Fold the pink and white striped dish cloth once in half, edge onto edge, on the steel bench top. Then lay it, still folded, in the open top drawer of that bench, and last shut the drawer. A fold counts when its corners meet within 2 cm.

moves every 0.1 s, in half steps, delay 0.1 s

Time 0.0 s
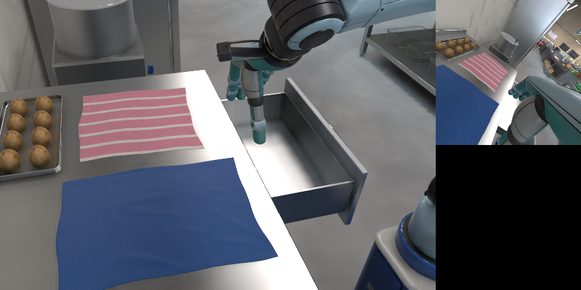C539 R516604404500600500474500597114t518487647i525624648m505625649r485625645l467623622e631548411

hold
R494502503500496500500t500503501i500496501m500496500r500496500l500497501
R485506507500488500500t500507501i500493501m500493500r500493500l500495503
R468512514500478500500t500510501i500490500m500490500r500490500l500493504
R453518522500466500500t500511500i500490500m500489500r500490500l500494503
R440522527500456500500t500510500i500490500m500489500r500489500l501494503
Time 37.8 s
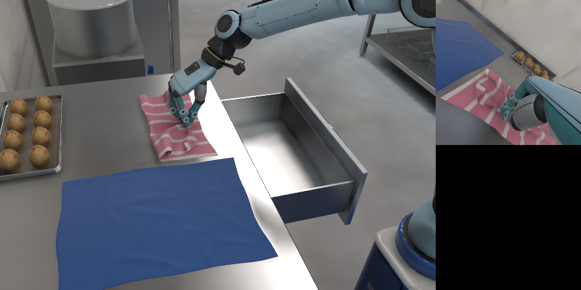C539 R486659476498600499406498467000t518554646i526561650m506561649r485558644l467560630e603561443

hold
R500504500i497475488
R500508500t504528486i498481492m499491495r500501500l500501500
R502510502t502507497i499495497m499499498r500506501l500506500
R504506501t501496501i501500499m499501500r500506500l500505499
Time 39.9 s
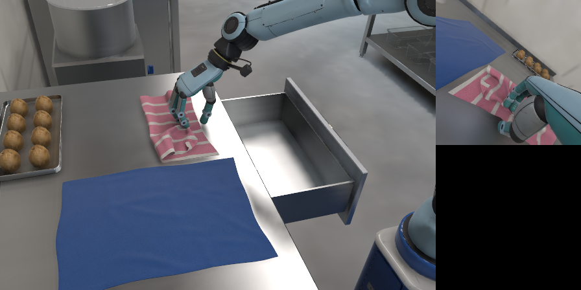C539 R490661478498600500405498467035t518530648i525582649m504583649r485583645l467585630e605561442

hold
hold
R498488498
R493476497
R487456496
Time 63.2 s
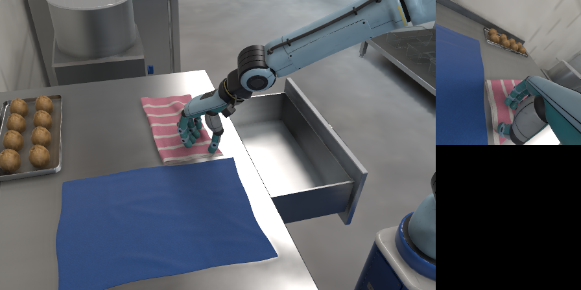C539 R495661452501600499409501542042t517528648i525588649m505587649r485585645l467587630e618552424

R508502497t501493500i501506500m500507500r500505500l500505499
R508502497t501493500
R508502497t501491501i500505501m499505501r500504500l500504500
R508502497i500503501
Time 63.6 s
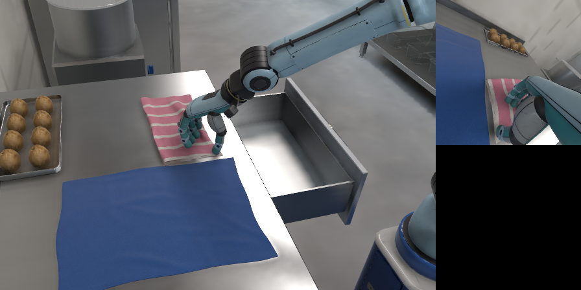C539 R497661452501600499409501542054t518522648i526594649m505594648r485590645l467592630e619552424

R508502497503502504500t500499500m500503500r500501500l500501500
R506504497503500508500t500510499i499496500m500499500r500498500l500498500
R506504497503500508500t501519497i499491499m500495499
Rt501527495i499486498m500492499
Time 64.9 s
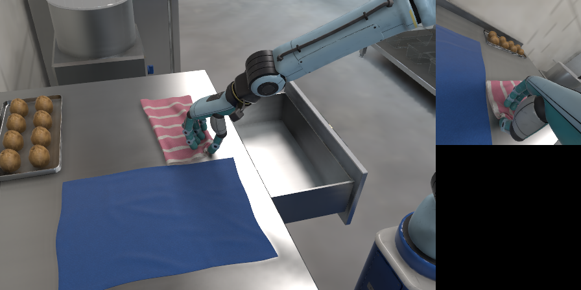C539 R498661451498600501409497542027t518538647i525582649m505584649r485580645l467583630e621551423

R500502502500500502500t500496501
R500502502503500508500
R504502499506500511500
R508502497506500511500i500501500
R510502496t499489501i500502500m500501500r500507500l500507500
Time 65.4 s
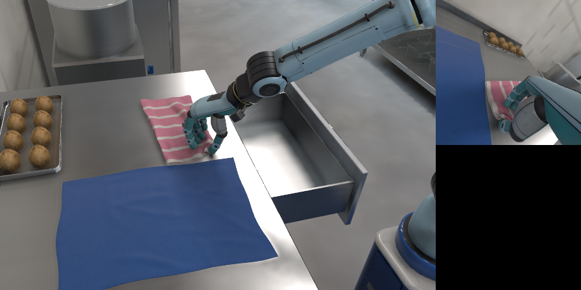C539 R497661451495600502409494542029t518536647i525582649m505584649r485579645l468581630e622551423

R513504494t499483501i500506500m500505500r500510500l500511500
R515504493t499478501i500508501m500507501r500512500l500512500
R519504493t500481500i500506500m500506500
R519506493t501485500
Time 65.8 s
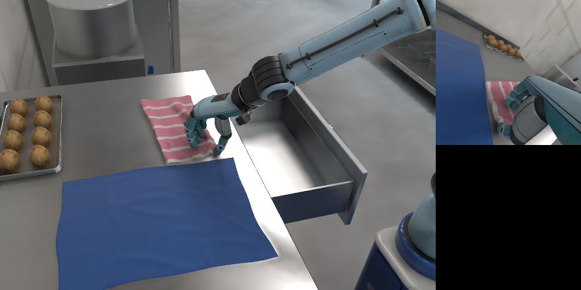C539 R499660450492600504410491542046t517524648i525588649m505588649r485588645l468591630e625551422

R521506492m500501500
R519506491
R515506493t501497501
Rt500499501
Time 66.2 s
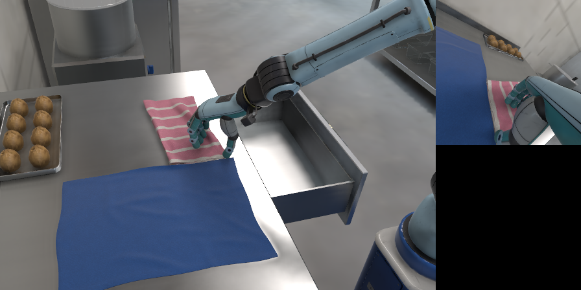C539 R501660449492600504410491542060t518513647i525591649m505591649r485592645l468594630e628551421

Rt500501501
Rt500501501
Rt500502500
Rt500502500
Rt501503500
R500500502t501504500
R500492502t501504500
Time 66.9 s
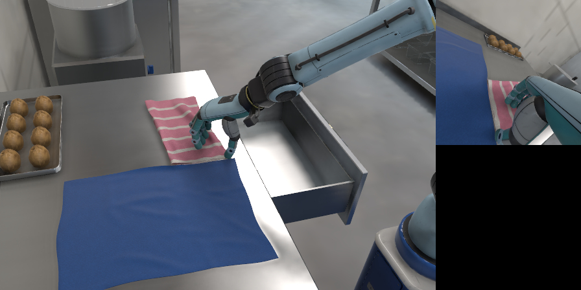C539 R503660449492600504410491542057t518516648i525591649m505591649r485592645l468594630e629551421

R500476502t501504500
R500462500500502502500t500502500i500499500m500499500r500498500l500499500
R496454503500508500500t500502500r500497500l500497500
R492456503498516500500t500507499i500497500m500498500r500494500l500494500
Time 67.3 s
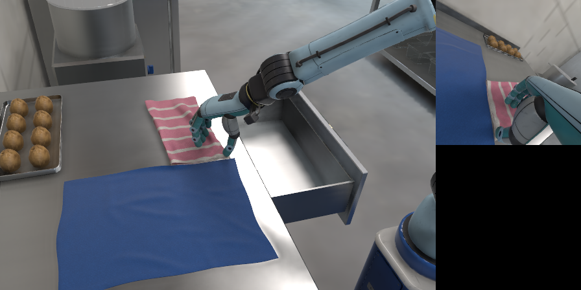C539 R503658449492600504410491542053t518520648i525591649m505591649r485592645l468594630e630550421

R489466506498528498500t500502500i501500500m500499500r500499500l500499500
R485474507497540496500r500502500l500502500
R483482509497548496500i500501500r500503500
R481486509497550496500
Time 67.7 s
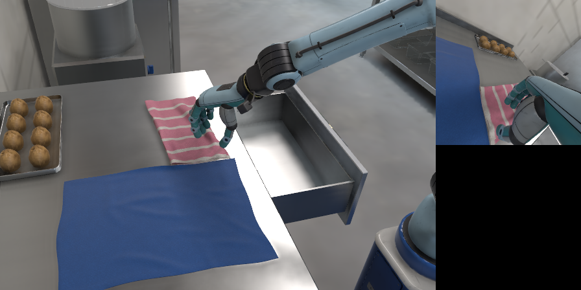C539 R501652450493600504415492553048t518523648i525590649m505589649r485589645l467591630e630550420

R481488509498550498500
R481490509497550496500t500499500
R481490509497550496500
R481490509497550496500
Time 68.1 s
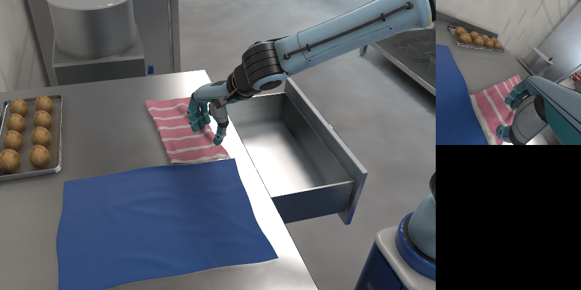C539 R499650451495600503432495573049t518522648i525590649m505589649r485590645l467593630e625552420

R481490509497550496500
R483490509497548496500
R485492509499540496500
R489494506500530498500
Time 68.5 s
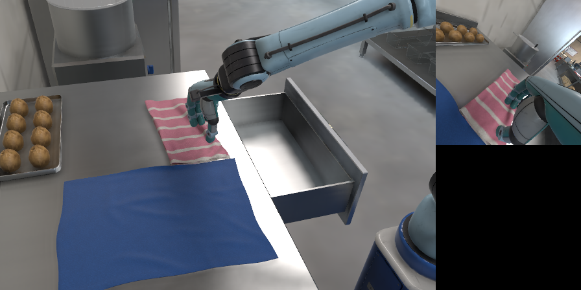C539 R496648453498600502454497589050t518522648i525590649m505589649r485590645l467593630e617553419

R492496501500518498500
R496498501
hold
hold
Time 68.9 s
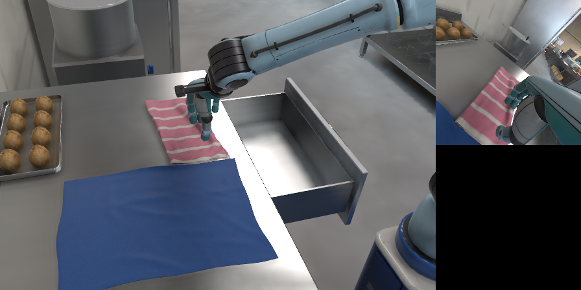C539 R495648453499600502467498594050t518522648i525590649m505589649r485590645l467593630e612555419

hold
R498510500
R498522502e488498500
R497542505
R497554505
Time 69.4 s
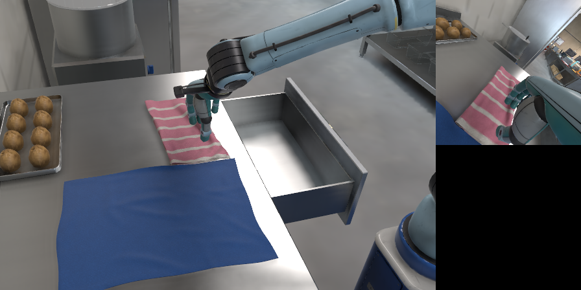C539 R494649453499600502467498594050t518522648i525590649m505589649r485590645l467593630e611555419

R497556505
R498550502
R498540500
R500532500
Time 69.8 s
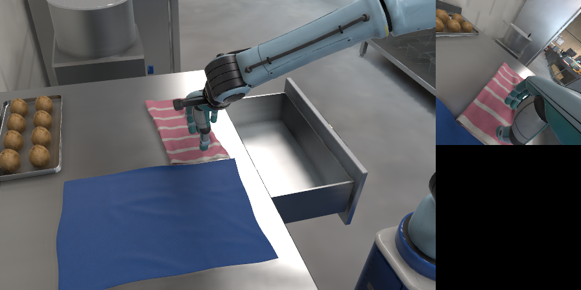C539 R494657454500600502467498594050t518522648i525590649m505589649r485590645l467593630e608556420

R500522500
hold
hold
hold
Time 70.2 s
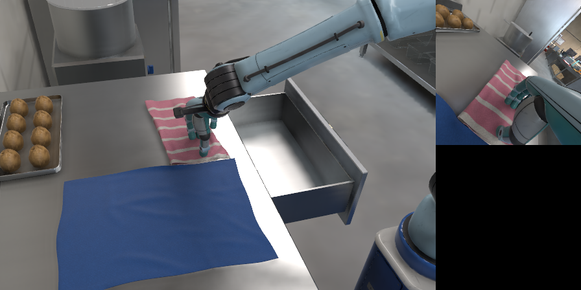C539 R494661454499600502467498594050t518522648i525590649m505589649r485590645l467593630e606557420

Rt500504500i500497500m500496500r500496500l500498500
Rt500505500i500496500m500495500r500495500l500496500
Ri500496500m500495500r500495500
Rt500505500i500496500m500495500r500495500l500496500
Rt500504500i500496500m500495500r500495500l500496500
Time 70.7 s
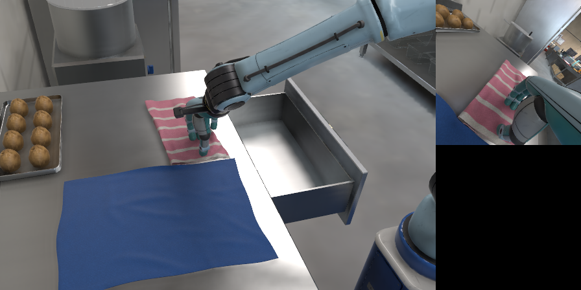C539 R494661454499600502467498594042t518525648i525586649m505585649r485586645l467589630e606557420

Rt500504500i500496500m500495500r500495500l500496500
Rt500505500i500496500m500495500r500495500l500495500
Rt500505500i500496500m500495500r500494500l500495500
Rt500505500i500496500m500495500r500494500l500495500
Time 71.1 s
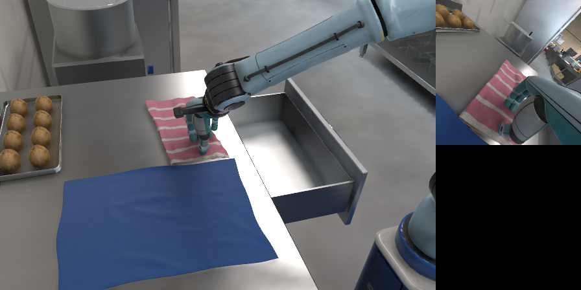C539 R494661454499600502467498594033t518529648i525581649m505579649r485580645l467584630e606557420

Rt500505500i500496500m500495500r500494500l500495500
Rt500505500i500496500m500495500r500494500l500495500
Rt500505500i500496500m500495500r500494500l500494500
Rt500505500i500496500m500495500r500494500l500494500
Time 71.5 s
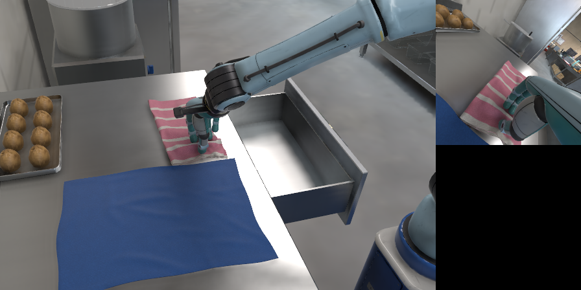C539 R494661454499600502467498594021t518535648i525576649m505573649r485572645l467578630e606557420

Rt500505500i500496500m500494500r500494500l500494500
Rt500505500i500496500m500494500r500494500l500494500
Rt500505500i500496500m500494500r500494500l500494500
Rt500505500i500496500m500494500r500494499l500494500
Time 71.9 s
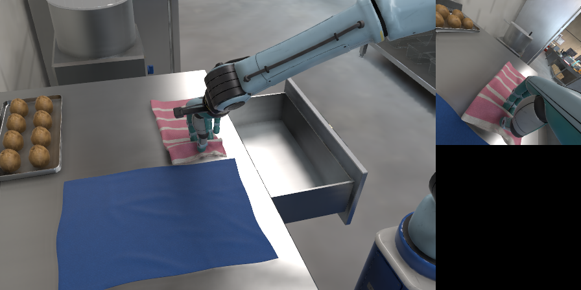C539 R494661454499600502467498594010t518541648i525571649m505566650r485565645l467570630e606557420

Rt500506499i500495500m500494499r500495499l500494500
Rt500507499i500495500m500494499l501494500
Rt500507499i500495500r500498500l501495500
Rt500502500i500494500
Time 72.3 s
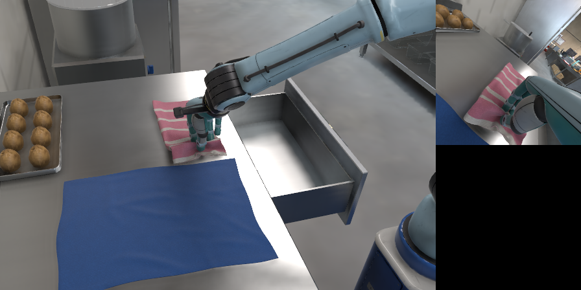C539 R494661454499600502467498594001t518545649i525567649m504561650r485558644l467563630e606557420

Ri500493499m501499499
Ri500492499
Rt500511496m500496498
Rt502528489i499486494m500491496
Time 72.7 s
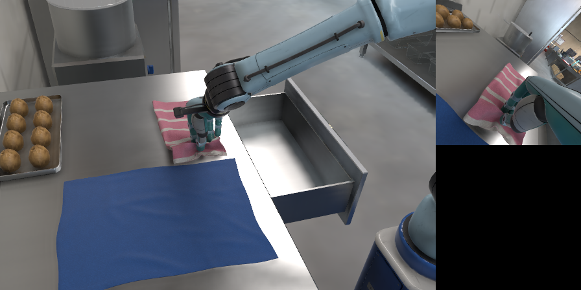C539 R494661454499600502467498594000t519544649i525562650m505560650r485557645l468560630e606557420

Rt504543479i498478489m501487494
Rt505546475i497476487m502487493
hold
Ri498474487
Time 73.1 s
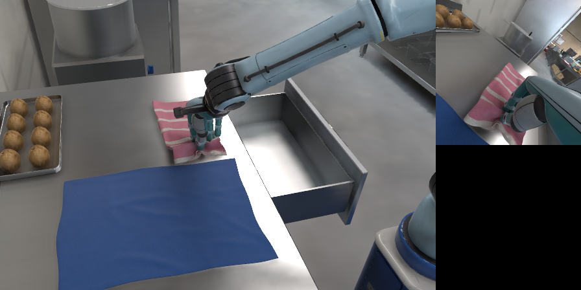C539 R494661454499600502467498594000t518548648i524564650m505559650r485557645l468560630e606557420

hold
Rt504543476
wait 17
R499494504
R497484509
R495466517
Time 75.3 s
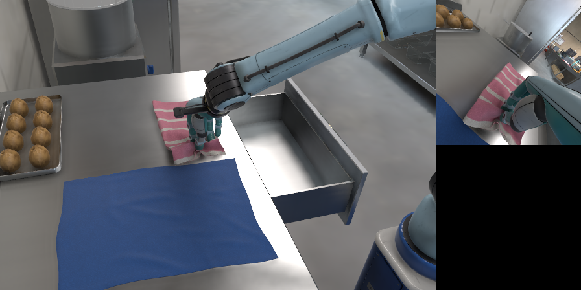C539 R494661454499600502467498594000t521549648i527564650m508560650r485557645l468560630e606557420

R494448523
R493436528
R493432530
R492440526
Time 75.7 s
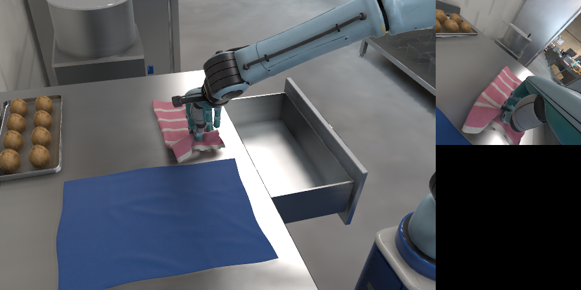C539 R493655457499600502467498594000t521549648i527564650m508560650r485557645l468560630e608556421

R493454519
R496472511
R499486506
hold
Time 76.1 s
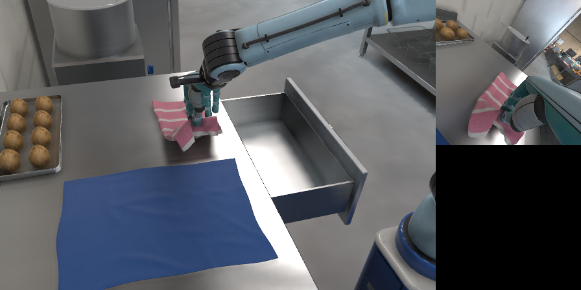C539 R492647461499600502467498594000t521549648i527564650m508560650r485557645l468560630e609555422

hold
hold
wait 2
R499488506
R499474516500502500500
